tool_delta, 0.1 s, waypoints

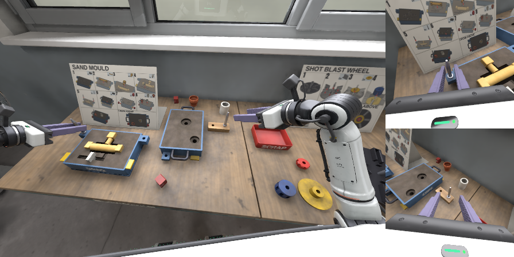R 202 346 379, -37 64 67, 87 0 49, 60. L -499 421 383, 33 59 74, 91 0 -41, 28. Base. Head -6 48. Camera 513, 0 75 66, 100 0 0

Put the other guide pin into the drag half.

R509506518515500487476 L518498463500501500500 B500500500
